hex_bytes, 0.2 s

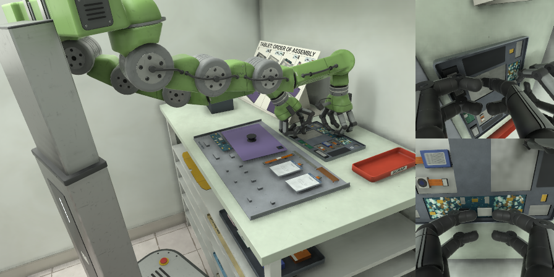R 410 533 1004, 3 100 2, -36 0 93, 21, tips 19 -19 130, 18 19 131, -18 18 130, -18 -18 131. L 291 524 1016, 51 86 -1, 84 -50 19, 0, tips 0 0 146, 18 -11 108, -18 -11 108, -18 11 109. Base. Camera 540, -6 45 89, 99 12 0

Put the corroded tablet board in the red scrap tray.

7F87FD80E800800800D44800800800800800800800800800800800800800800800800800800FFF800800800800800800800800800800800800800800800
